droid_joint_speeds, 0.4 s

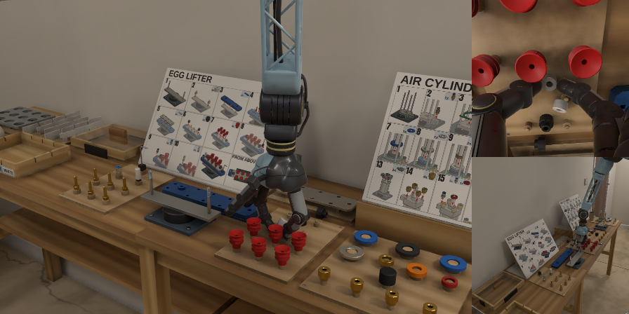R joints 35 84 16 86 -57 19 -56, 648 -241 811, 0 0 -100, 19 98 0, 19, tips 0 -23 175, 30 120 161, 0 18 177, -30 120 161. Torso joints 867. Base. Camera -279 -722 1381, 79 50 -36, 53 -85 -1

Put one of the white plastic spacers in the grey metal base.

[-0.01, -0.02, -0.01, 0.02, 0.00, -0.01, 0.01, 0.98, 0.000, 0.003, 0.000, 0.000, -0.023, 0.016, 0.000, -0.003, 0.000, 0.000, -0.023, 0.016, 0.000, 0.000, 0.000, 0.000]
